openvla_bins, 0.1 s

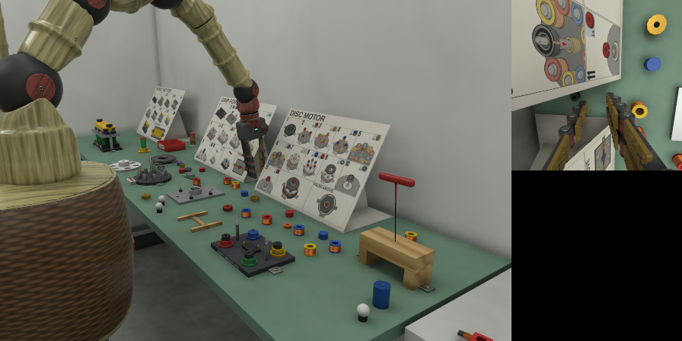R 5 -2 1420, 13 93 35, -82 30 -49, 33. Base. Camera 449, -1 -96 -28

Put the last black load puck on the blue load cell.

135 129 132 128 128 127 64 128 128 128
